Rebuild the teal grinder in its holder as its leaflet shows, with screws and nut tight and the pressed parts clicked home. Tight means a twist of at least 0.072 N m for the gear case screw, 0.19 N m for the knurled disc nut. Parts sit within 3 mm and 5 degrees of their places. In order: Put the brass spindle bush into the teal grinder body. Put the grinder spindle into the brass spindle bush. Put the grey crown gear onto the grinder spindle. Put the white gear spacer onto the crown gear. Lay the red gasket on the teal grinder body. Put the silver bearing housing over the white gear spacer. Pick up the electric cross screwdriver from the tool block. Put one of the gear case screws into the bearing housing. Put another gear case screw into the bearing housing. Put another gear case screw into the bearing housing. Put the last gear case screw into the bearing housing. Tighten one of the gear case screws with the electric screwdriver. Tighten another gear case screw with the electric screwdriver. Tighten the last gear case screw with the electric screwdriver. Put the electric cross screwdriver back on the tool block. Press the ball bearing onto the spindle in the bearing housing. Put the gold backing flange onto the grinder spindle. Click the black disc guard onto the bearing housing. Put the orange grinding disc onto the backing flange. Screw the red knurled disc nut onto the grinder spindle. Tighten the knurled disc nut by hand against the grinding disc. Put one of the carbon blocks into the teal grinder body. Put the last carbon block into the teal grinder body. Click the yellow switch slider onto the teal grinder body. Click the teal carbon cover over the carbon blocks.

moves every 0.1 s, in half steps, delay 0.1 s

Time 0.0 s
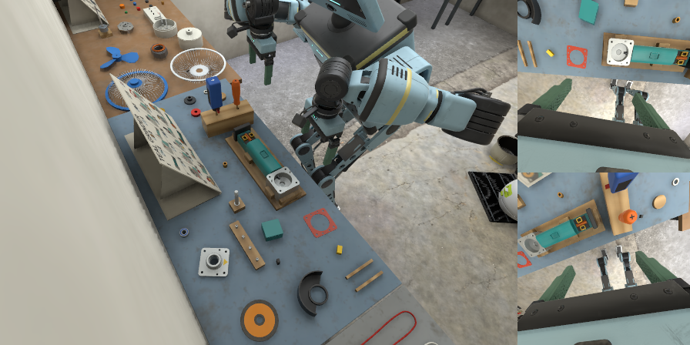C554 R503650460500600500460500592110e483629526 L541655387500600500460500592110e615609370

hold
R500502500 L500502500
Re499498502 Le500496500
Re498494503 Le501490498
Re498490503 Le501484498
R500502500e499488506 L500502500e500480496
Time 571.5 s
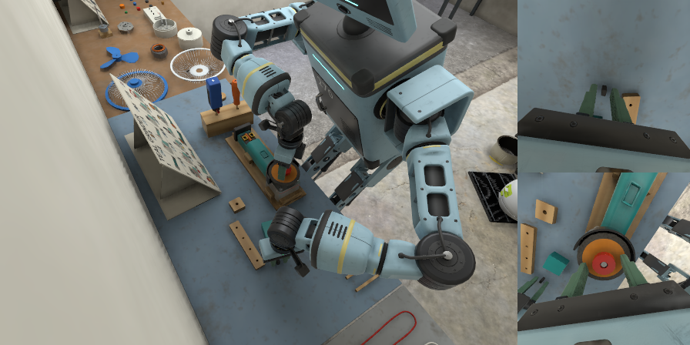C554 R524687390500600500537500593058e480617453 L518712328500600499404499471025e589641303

R500500500500472500500
R500500500500454500500
R500500500500436500500e499500502
R500500500500418500500
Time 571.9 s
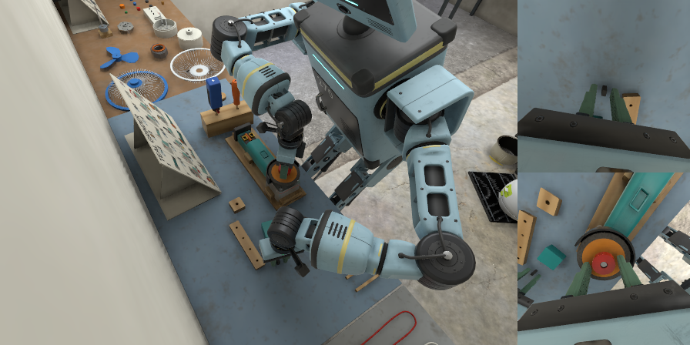C554 R524687390501600500518500598047e479618453 L519712328500600499404499471025e589641303

R500500500499406502500
R500500500499400502500e499504502
R500500500500400500500
R500500500500398500500
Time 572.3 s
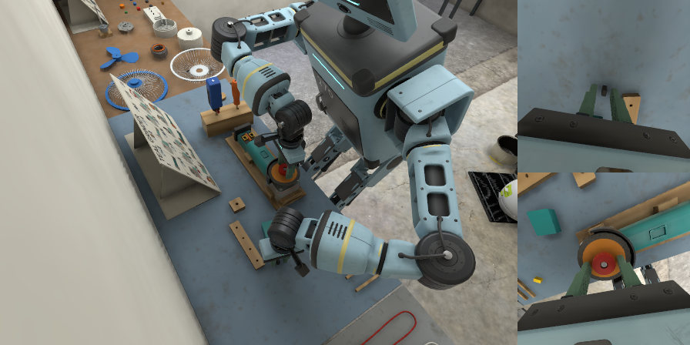C554 R524687391500600499454501589047e479619453 L519712328500600499404499471025e589640303

R500500500500398500500e497504501
R498500499500400500500
R500500500500400500500
R500498500499398502500e499500502
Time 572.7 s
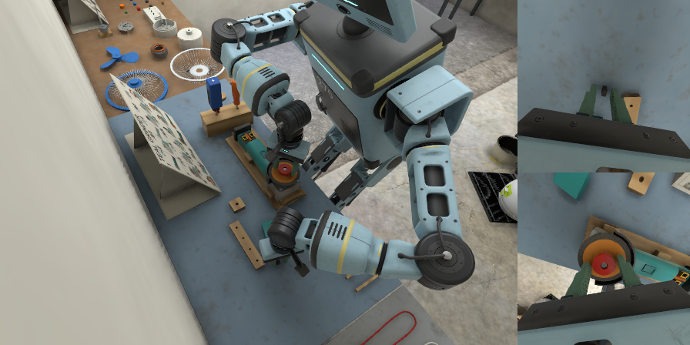C554 R523687391501600500406501533047e479620453 L519712328500600499404500471025e589641303

R499502502499398502500
R500502500500400500500
R500500500500400500500e500502500
R501500498499400502500
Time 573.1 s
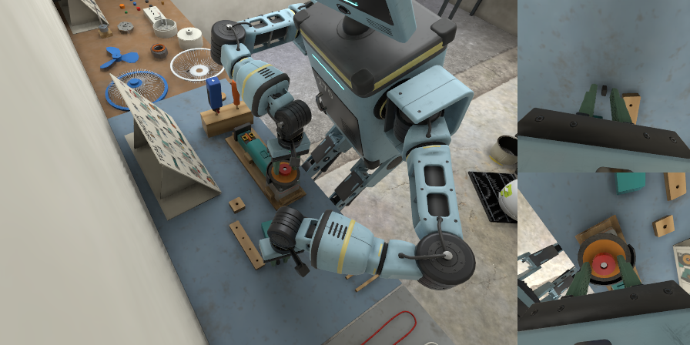C554 R523687391500600499405500468047e479621453 L519712328500600499404499471025e589641303

R500500500499398502500
R500500500500398500500e499504502
R500500500500400500500
R500500500500398500500
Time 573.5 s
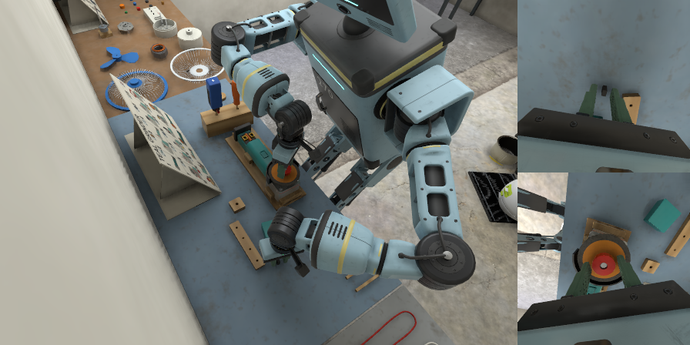C554 R523687390500600499461500408047e479622453 L519712328500600499404499471025e589641303

R500500500500398500500e500500500
R500500500497400501500
R502500501497398501500
R502500501500398500500e500500500
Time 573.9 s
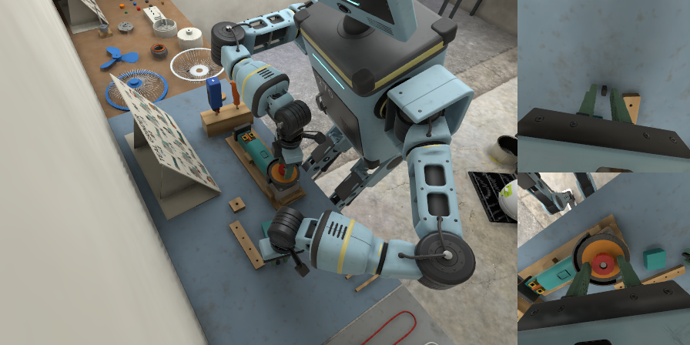C554 R523687390501600499535499406047e479622453 L519712328500600499404499471025e589640303

R500500500500398500500
R500500500499400502500
R498500499499402502500
R498500499500412500500e500498500
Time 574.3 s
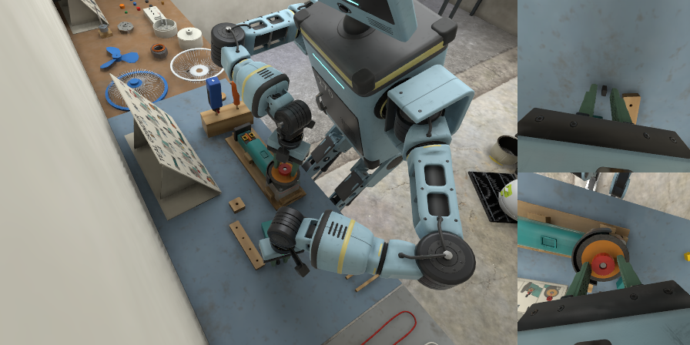C554 R523687390501600499590499456047e479623453 L519712328500600499404499471025e589640303

R500500500500426500500
R500500500500446500500
R501500498500462500500
R500500500500482500500
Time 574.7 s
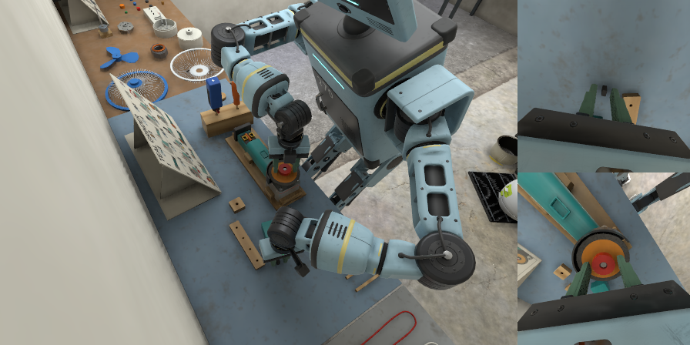C554 R523687390501600500600499506047e479623453 L519712328500600499404499471025e589640303

R500500500
hold
hold
R502500501500500500496
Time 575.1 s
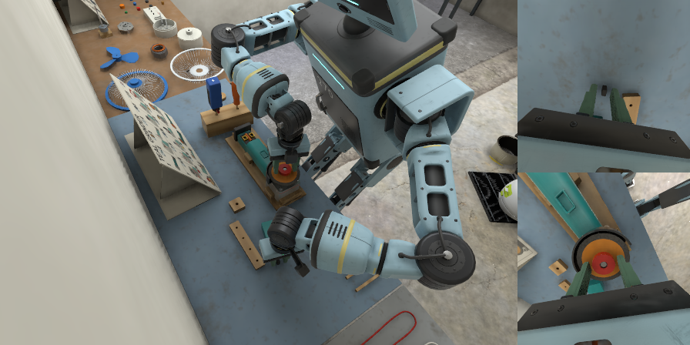C554 R523687390501600500598499518047e479623453 L519712328500600499404499471025e589640303

R501500503
R499500502500500500496
hold
R500500500500500500496
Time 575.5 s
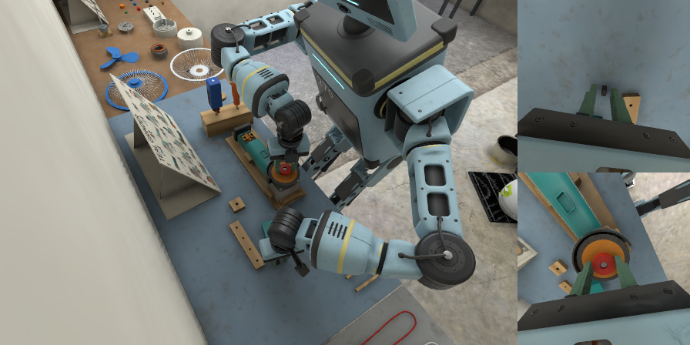C554 R523687390501600500598499519040e479623453 L518712328500600499404499471025e589640303

hold
R500500500500500500496
R500500500500500500505
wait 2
R500502500
R500504500
R500508500500506500500
R500508500500518500500
R500508500500536500500
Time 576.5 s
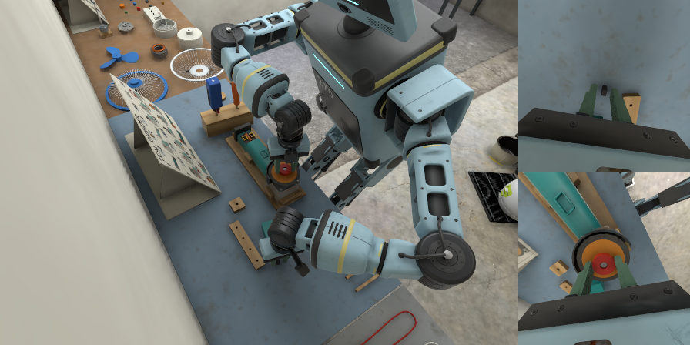C554 R523687390501600500599500515039e479623453 L519712328500600499404499471025e589640303

R500506500500554500500
R500506500500568500500
R500506500501576498500
R500508500501580498500
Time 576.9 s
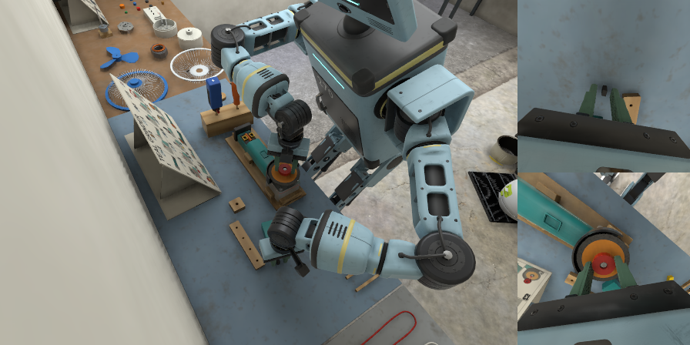C554 R523687390500600499598500481039e479624453 L519712328500600499404499471025e589640303

R500506500501582498500
R502506501500582500500
R502506501500582500500
R502506501501582498500
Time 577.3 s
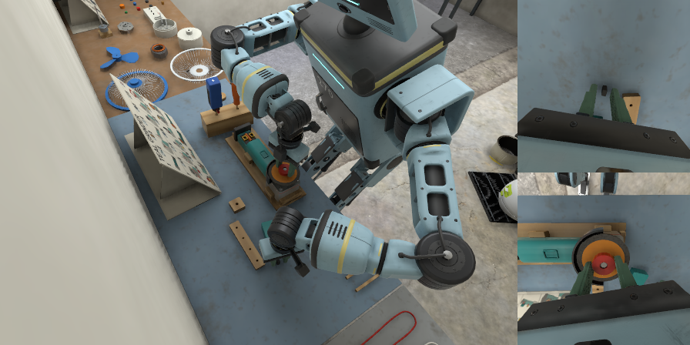C554 R523687390500600499565499424039e478625454 L519712328500600499404499471025e589640303

R500506500501582498500
R500506500501582498500
R502506501501582498500
R502506501501582498500
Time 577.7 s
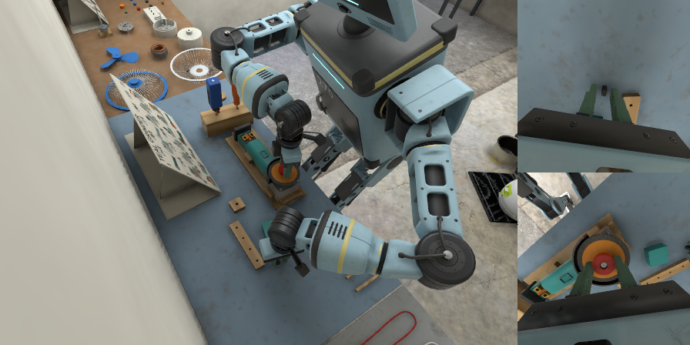C554 R523687390501600499510499401039e478626454 L519712328500600499404499471025e589640303

R500506500501582498500
R500506500503582499500
R502506501503582499500
R502508501500582500500
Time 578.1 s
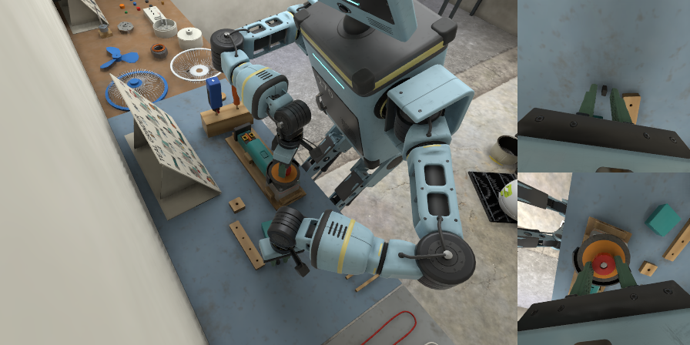C554 R523687390501600499452500412039e478627454 L519712328500600499404499471025e589640303

R501506503501582498500
R502506501501582498500
R502506501501582498500
R502506501501582498500
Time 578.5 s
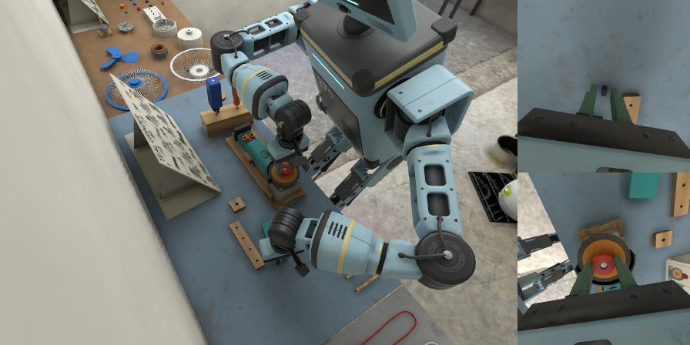C554 R523687391500600499414500449039e478629454 L519712328500600499404499471025e589640303

R502506501501582498500
R502506501501582498500
R502508501501582498500
R502506501501582498500
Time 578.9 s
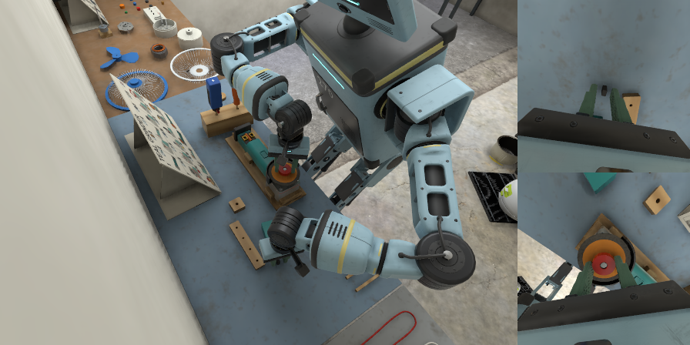C554 R523687391500600499401500514039e478630454 L519712328500600499404499471025e589640303

R502506501501582498500
R502506501501580498500
R502506501501580498500
R502506501501580498500
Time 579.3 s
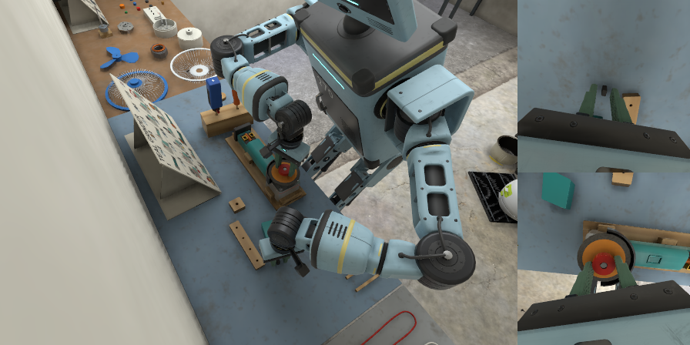C554 R523687391500600499426500568039e478632454 L519712328500600499404499471025e589640303

R502506501501576498500
R502508501501568498500
R500506500501552498500
R500506500501536498500
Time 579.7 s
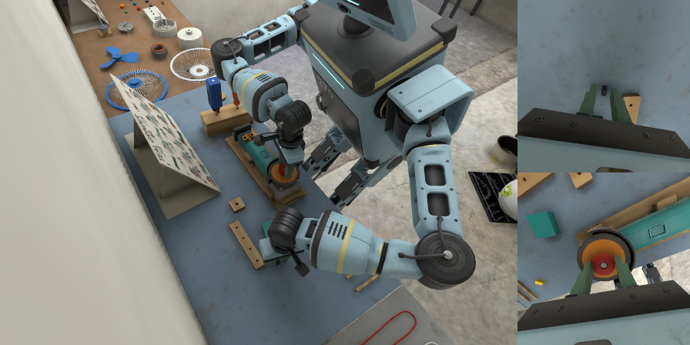C554 R523687391500600500470501595039e479634454 L519712328500600499404499471025e589640303

R502506501500518500500
hold
hold
R500504500
R500502500501500498515
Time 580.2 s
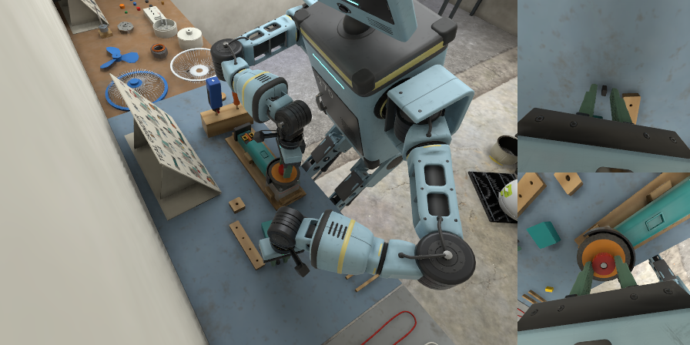C554 R523687391500600499481501598039e479635454 L519712328500600499404499471025e589640303

R500502500500500500509
hold
R503500499
R503500499500498500500
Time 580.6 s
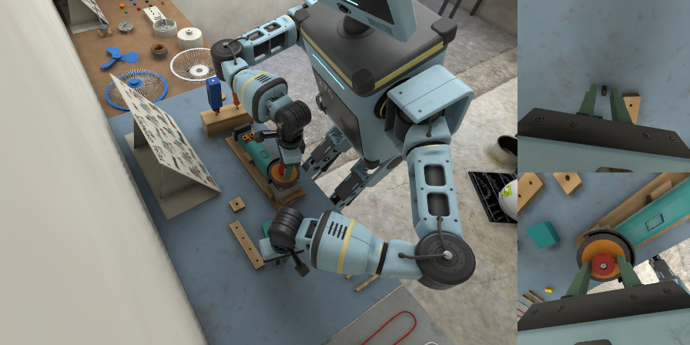C554 R523687391500600500481500598048e479635454 L518712328500600499404499471025e589640303

R500500500500488500500
R500500500500474500500
R500498500500452500500
R500500500500432500500e499490502
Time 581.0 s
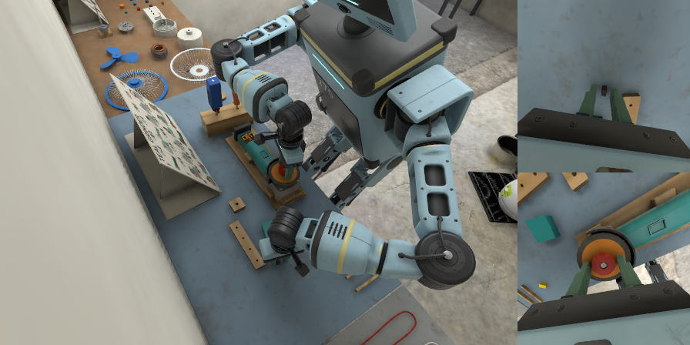C554 R524687391500600500467500595048e479635454 L518712328500600499404499471025e589640303

R500500500500414500500
R498500499500402500500
R500502500500396500500
R500500500500396500500e497490501
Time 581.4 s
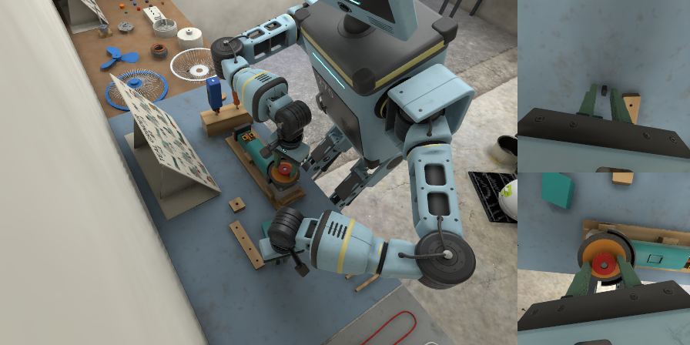C554 R523687391501600500416501554048e479633454 L519712328500600499404499471025e589640303

R500500500499396502500
R500500500499396502500
R500500500500396500500
R500500500500394500500e500490500
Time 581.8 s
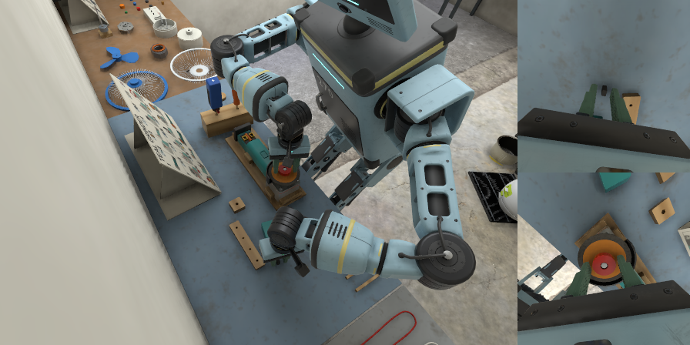C554 R523687391500600499402500480048e479632454 L519712328500600499404499471025e589640303

R500500500500394500500
R500498500500396500500
R500500500500394500500
R500500500497394501500
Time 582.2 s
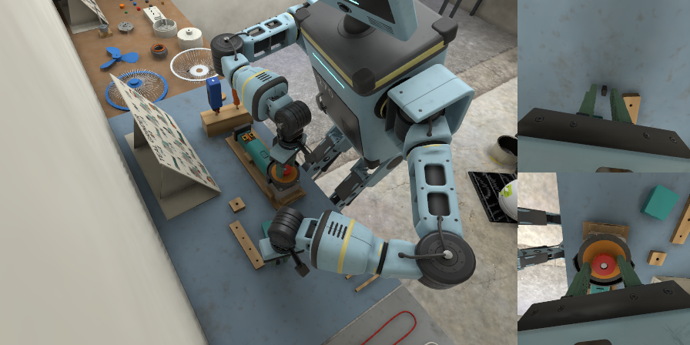C554 R523687391501600500445500416048e479631454 L519712328500600499404499471025e589640303

R500500500497396501500e497490501
R499500502500396500500
R500500500500394500500
R501500498499396502500
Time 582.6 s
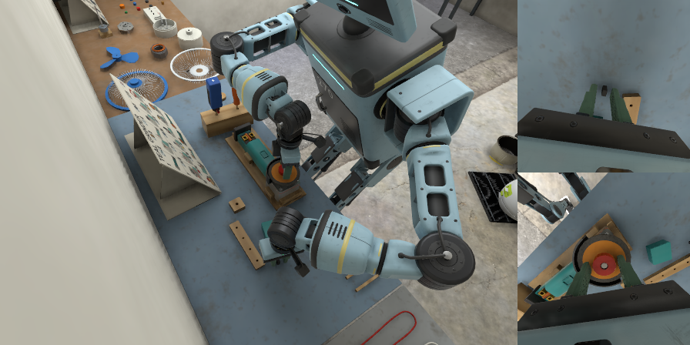C554 R523687391501600500521499402048e478630454 L519712328500600499404499471025e589641303

R500500500499396502500e500492500
R499500502499394502500
R500500500500394500500
R500500500500398500500
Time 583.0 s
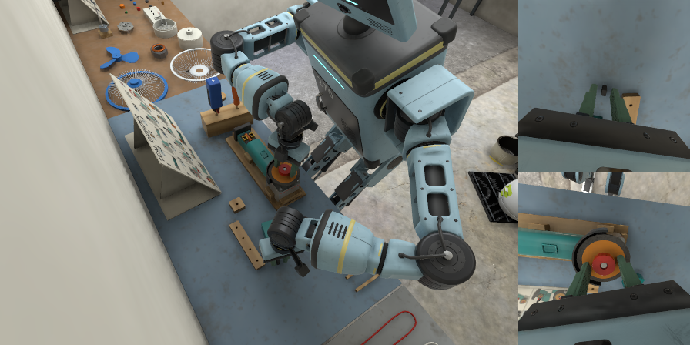C554 R523687391500600499584499446048e478628454 L519712328500600499404499471025e589640303

R500500500498410499500e499494502
R499500502498422499500
R500500500500444500500
R500502500500462500500
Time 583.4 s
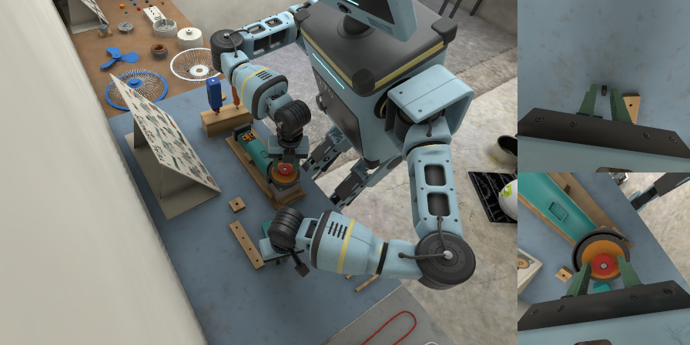C554 R523687391501600499600499506048e478628454 L519712328500600499404499471025e589640303

R501500498500480500500
R500500500
hold
hold
R500500500500500500496
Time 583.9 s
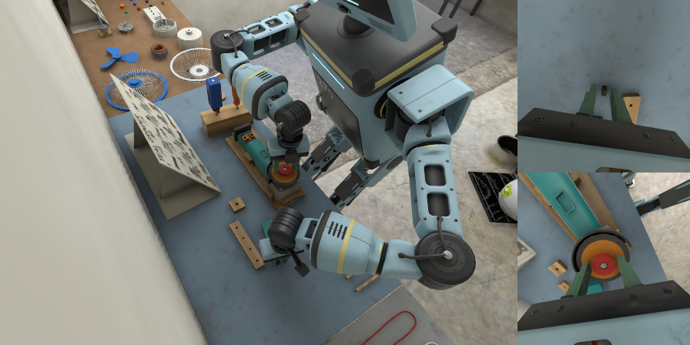C554 R523687391501600500598499519048e478628454 L519712328500600499404499471025e589640303

hold
hold
hold
R500500500500500500496
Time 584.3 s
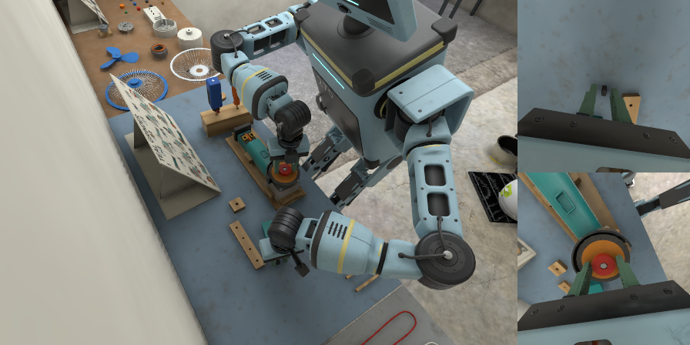C554 R523687391501600500598499519044e478628454 L519712328500600499404499471025e589640303

hold
R500500500500500500496
hold
R500500500500500500496
R500500500500500500505
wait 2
R500502500
R500504500
R500506500500508500500
R500508500500518500500
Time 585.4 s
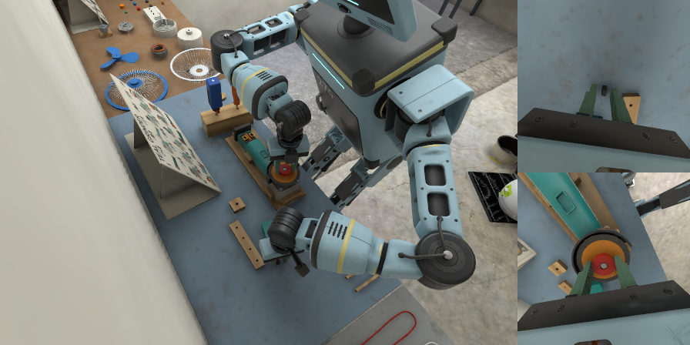C554 R523687391501600500598499519039e478628454 L519712328500600499404499471025e589640303

R500508500500534500500
R500508500500554500500
R500506500500568500500
R500506500501576498500
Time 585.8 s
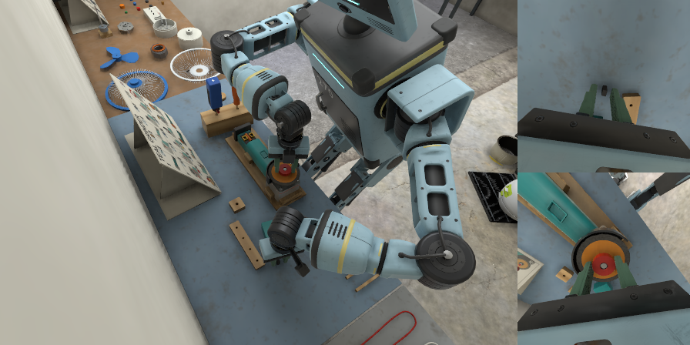C554 R523687390501600499600499494039e478629454 L519712328500600499404499471025e589640303

R500506500501580498500
R500506500501582498500
R502506501502582501500
R502506501502582501500
